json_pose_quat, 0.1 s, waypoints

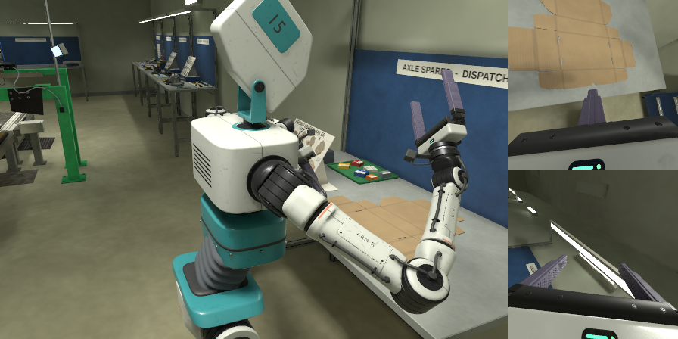R 522 -145 559, 29 64 71, -11 -72 69, 128. L 420 200 162, 37 -39 -84, 0 -91 42, 0. Base. Camera -296 -893 700, 36 87 -34, 92 -39 0
{"right": {"position": [0.522, -0.145, 0.559], "rotation": [0.105, 0.115, 0.361, 0.920], "gripper": 0.128}, "left": {"position": [0.420, 0.200, 0.162], "rotation": [0.214, 0.958, 0.040, 0.187], "gripper": 0.000}, "base": [0.000, 0.000, 0.000]}

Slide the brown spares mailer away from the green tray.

{"right": {"position": [0.554, -0.095, 0.518], "rotation": [0.086, 0.221, 0.402, 0.884]}}
